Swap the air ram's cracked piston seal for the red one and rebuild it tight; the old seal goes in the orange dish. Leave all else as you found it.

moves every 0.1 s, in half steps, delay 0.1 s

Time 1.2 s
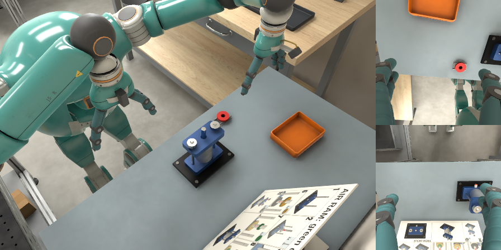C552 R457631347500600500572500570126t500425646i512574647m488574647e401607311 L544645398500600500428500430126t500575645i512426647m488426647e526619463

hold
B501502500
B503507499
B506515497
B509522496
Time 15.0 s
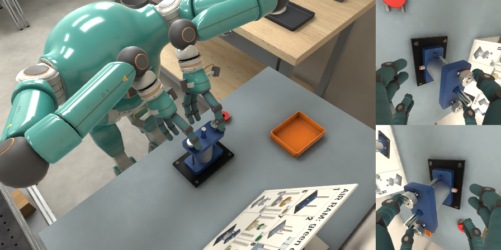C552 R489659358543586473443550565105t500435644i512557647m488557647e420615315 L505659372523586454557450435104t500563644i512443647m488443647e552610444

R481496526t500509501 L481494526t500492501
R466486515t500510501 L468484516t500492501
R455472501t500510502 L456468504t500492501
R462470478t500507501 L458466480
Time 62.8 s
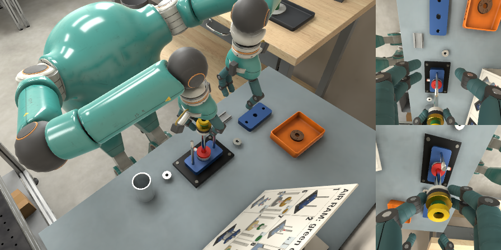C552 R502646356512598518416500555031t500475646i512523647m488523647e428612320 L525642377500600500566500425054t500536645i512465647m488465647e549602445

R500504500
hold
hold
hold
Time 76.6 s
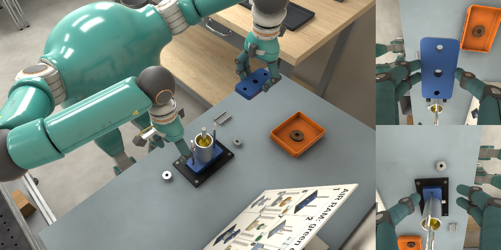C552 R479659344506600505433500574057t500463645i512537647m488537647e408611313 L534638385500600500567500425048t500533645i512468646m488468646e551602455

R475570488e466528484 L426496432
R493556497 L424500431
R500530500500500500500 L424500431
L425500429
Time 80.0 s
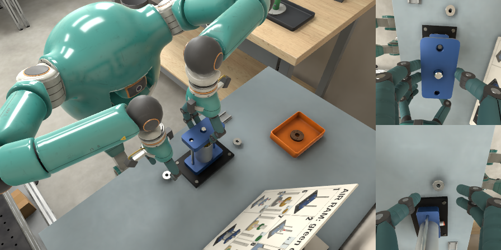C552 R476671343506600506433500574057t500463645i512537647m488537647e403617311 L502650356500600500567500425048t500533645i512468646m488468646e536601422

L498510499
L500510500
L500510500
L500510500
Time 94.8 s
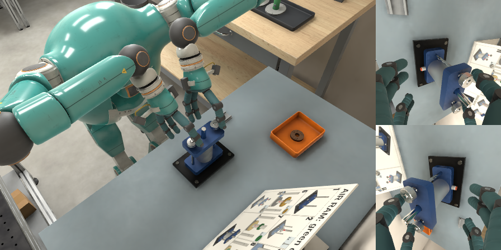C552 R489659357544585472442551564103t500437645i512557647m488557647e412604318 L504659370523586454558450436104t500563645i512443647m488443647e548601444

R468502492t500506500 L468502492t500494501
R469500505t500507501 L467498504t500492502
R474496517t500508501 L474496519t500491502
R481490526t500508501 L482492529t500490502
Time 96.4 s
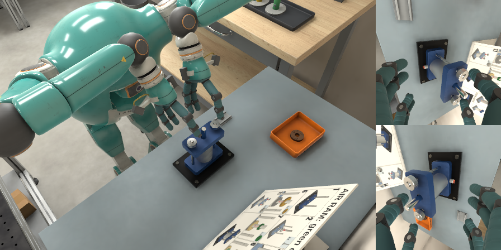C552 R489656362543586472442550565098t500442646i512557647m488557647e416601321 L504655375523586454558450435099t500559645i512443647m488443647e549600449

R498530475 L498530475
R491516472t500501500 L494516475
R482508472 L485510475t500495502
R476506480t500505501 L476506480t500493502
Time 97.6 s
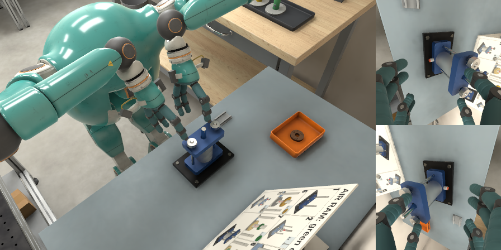C552 R485654363543586472443550565092t500448646i512557647m488557647e413599320 L500654377523586454557450435092t500552646i512443647m488443647e547598447

R537520487t500495500 L535520486t500506500
R513534477t500494500 L512534479t500506499e503512488
R498526477 L498526477
R490514473t500499500 L490516473t500500499
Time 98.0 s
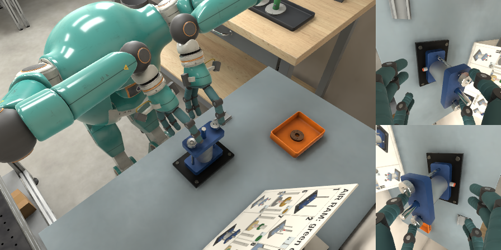C552 R490659360544586473442550564100t500440646i512557647m488557647e415603319 L505659373523585453558450436101t500561645i512443647m488443647e549601447

R482508472t500501500 L481510474t500498501
R474506479t500503500 L474504481t500496501
R468502492t500505500 L468500494t500494502
R469498505t500506501 L469498505t500492502
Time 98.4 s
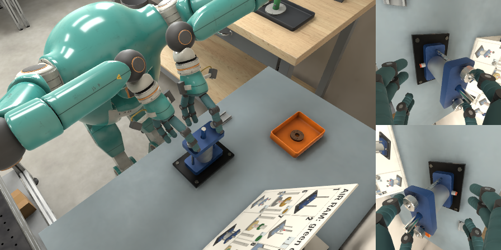C552 R486660355544586473442550564103t500437645i512557647m488557647e409604317 L501660369523586454558450436105t500565644i512443647m488443647e547601441

R474496517t500507501 L473496516t500490502
R480490528t500508501 L481492526t500489502
R493478539t500509501 L495480539t500489501
R510466544 L511468543
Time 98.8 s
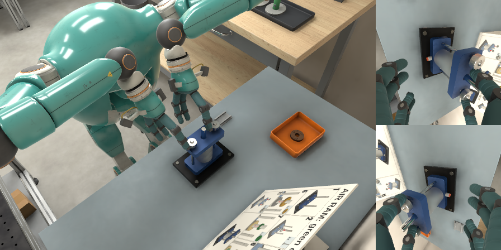C552 R481658358542586472443549566098t500442646i512557647m488557647e409602318 L496657373522586454557450434096t500555646i512443647m488443647e546599441

R538470536 L536476528t500497500
R554486512t500497500e536490517 L550494506t500503500
R536504490t500495500 L537522487t500505500
R511510485 L512536479t500505499e505514489
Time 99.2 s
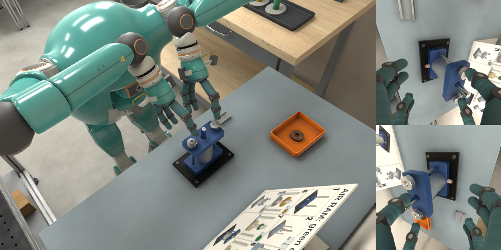C552 R489655362543586473442550565095t500445646i512557647m488557647e416600321 L505656376522586454558450435095t500555646i512443647m488443647e550601449

R499518488 L496526476t500504499
R495524491t500498500 L490514475
R495520487 L482508476
R491514481 L474504481t500495501
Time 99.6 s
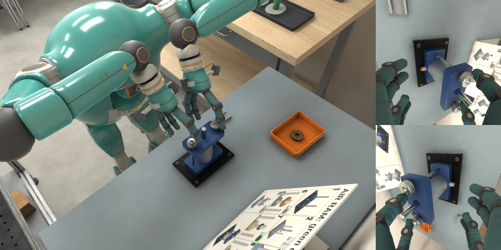C552 R489658360544585473442550564101t500439645i512557647m488557647e415602319 L504660371523586454558450436104t500564644i512443647m488443647e548602444

R486510478t500502500 L468502492t500493502
R482506483t500505500 L468500503t500491502
R476504489 L473498516t500489502
R476498495t500508501 L480492528t500488502
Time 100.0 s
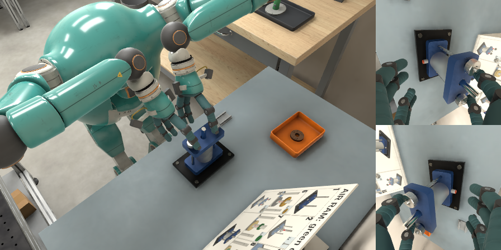C552 R487659356544585473442550564104t500436644i512557647m488557647e410604317 L498659370522586453557450435105t500564645i512443647m488443647e546600439

R479484497t500510502 L492480540t500487502
R489470499 L510470544t500489501
R497474501t500508501 L537476529e511494552
Rt500500499 L548490505t500502500
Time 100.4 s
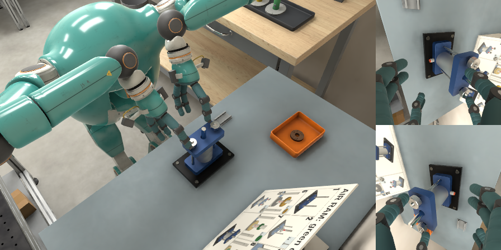C552 R484655355544586473442550564095t500445646i512557647m488557647e406602317 L500655377522586454557450435092t500551646i512443647m488443647e547598447

Rt500497500 L533498496t500506500
Rt500496500 L511500496t500507499
Rt500497500
R500500500
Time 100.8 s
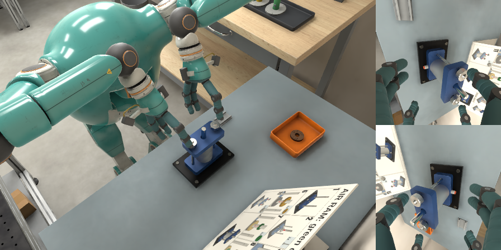C552 R484655355544586473442550564098t500442646i512557647m488557647e406602317 L504654376522586454558450435098t500558646i512443647m488443647e549600450

R503502504
R521504521
R538508538
R527516526
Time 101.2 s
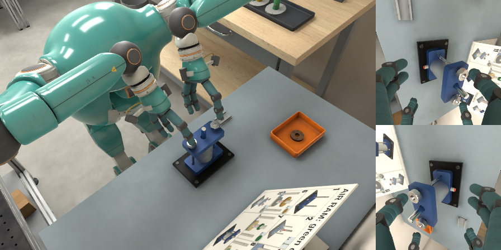C552 R488656359543586473442550565098t500442646i512557647m488557647e413602319 L504654376523586454558450435099t500559645i512443647m488443647e549600450

R506524505e512502503
R494522489
R491514481
R488510479t500505501
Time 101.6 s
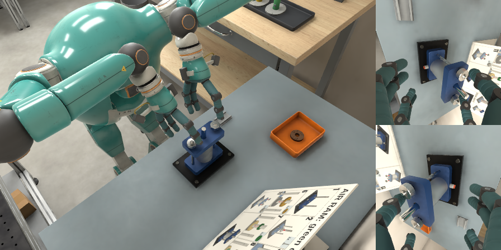C552 R489659359544585472442551564104t500436644i512557647m488557647e414602319 L504654376522586454558450435099t500559645i512443647m488443647e549600450

R483508481t500507501
R477504487t500509502
R474498494t500510502
R479484497t500511502
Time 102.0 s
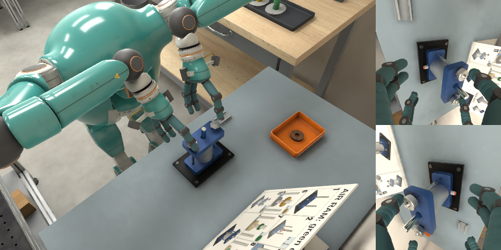C552 R485659355544586472442550564103t500436645i512557647m488557647e409603317 L504655376522586454558450435099t500559645i512443647m488443647e549600450

R491472500t500511502
R517478521t500509501
R537498539t500502500
R529516527t500497499
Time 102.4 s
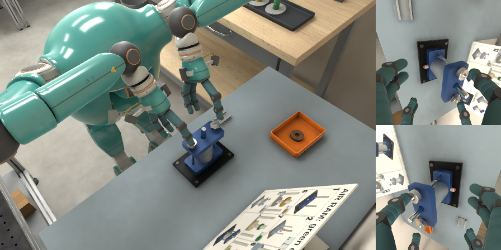C552 R488656359544586473442550565095t500445646i512557647m488557647e413601319 L504654376523586454558450435099t500559645i512443647m488443647e549600450

R509528504t500497500
R495522487t500497500
R491516481t500499500
R488510479t500503500
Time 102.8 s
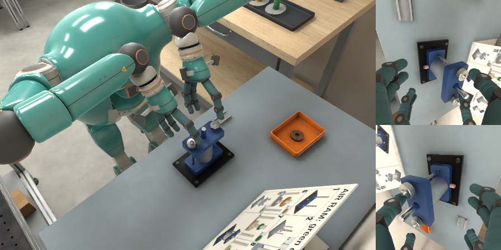C552 R489659359544585472442551564103t500437645i512557647m488557647e414603319 L504654376523586454558450435099t500559645i512443647m488443647e549600450

R483506481t500506501e475502493
R476504486t500508501e472498494
R475500493
R480484495t500510502
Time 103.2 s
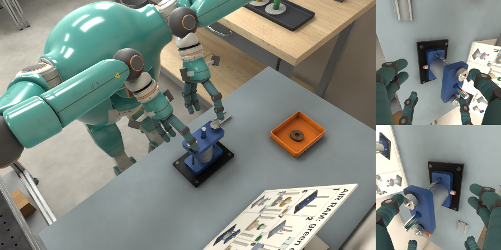C552 R485659356544585472442550564104t500436644i512557647m488557647e409603317 L504654376522586454558450435099t500559645i512443647m488443647e549599450

R491472500t500511502 L500500500
R515478520t500510501 L502504496
R536496537t500501500 L502510490
R527516526t500497500 L501520487
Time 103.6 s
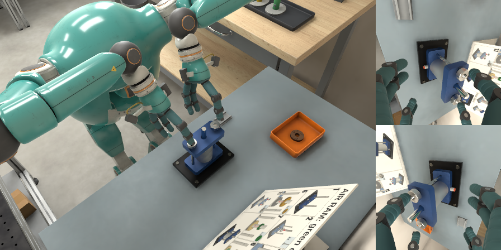C552 R488656359544586473442550564095t500445646i512557647m488557647e413601319 L504655375522586454558450435099t500559645i512443647m488443647e549600449

R507528503t500496500 L498526490
R495522487 L495522487
R492514479 L493514481
R488510474 L490510480t500495501
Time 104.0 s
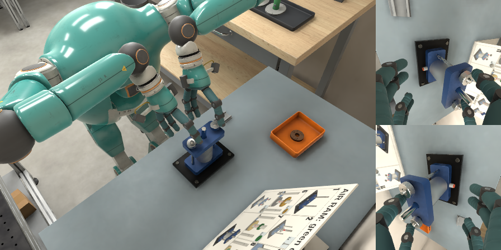C552 R489659359544585472442551563102t500438645i512557647m488557647e414603319 L504659373523585453558449436104t500564644i512443647m488443647e549602445

R482508478 L484508482t500493502
R476506486t500507501e474500494 L476504489t500492502
R474500494t500508501e475494497 L473498496t500490502
R478484496t500510501 L479482497t500489502
